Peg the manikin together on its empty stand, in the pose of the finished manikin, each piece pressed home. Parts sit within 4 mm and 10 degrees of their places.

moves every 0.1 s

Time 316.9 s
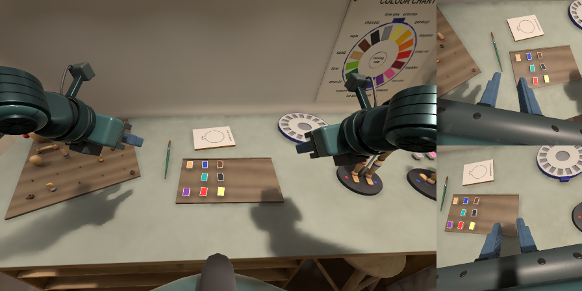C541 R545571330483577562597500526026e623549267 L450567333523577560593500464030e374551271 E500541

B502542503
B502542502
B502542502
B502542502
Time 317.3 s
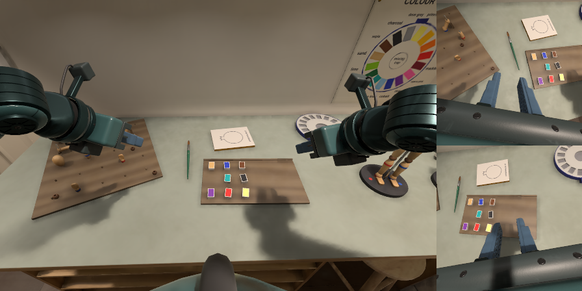C541 R545571330483577562597500526026e623549268 L450567333523577560593500464030e374551271 E500541

B502543503
B502543503
B502542502
B502542502
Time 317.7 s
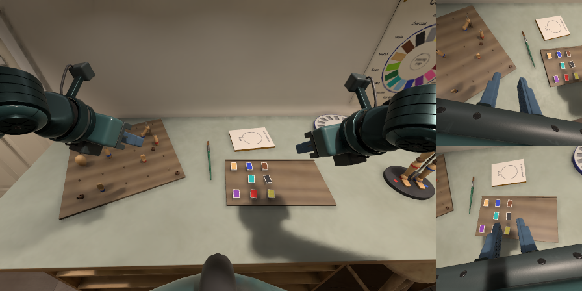C541 R545571330483577562597500526026e623549268 L450567333523577560593500464030e374551271 E500541

B502542502
B502542503
B502542503
B502541502
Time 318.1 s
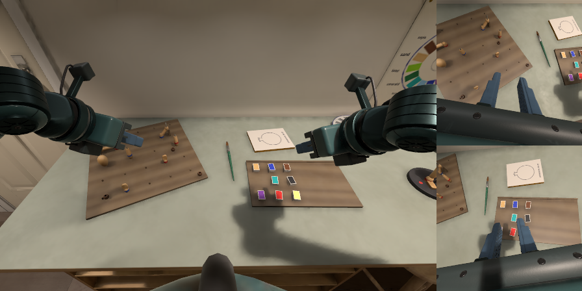C541 R545571330483577562597500526026e623549268 L450567333523577560593500464030e374551271 E500541

B502540502
B502540502
B502539503
B502538502
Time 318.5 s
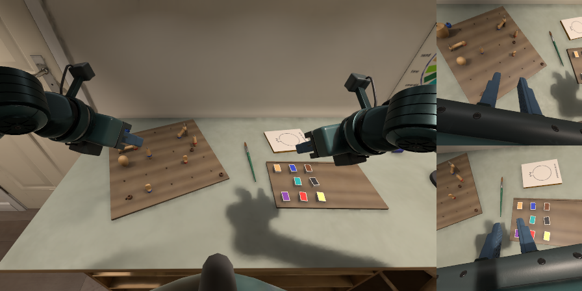C541 R545571330483577562597500526026e623549267 L450567333523577560593500464030e374551271 E500541

B502537502
B502537502
B502536502
B502535502
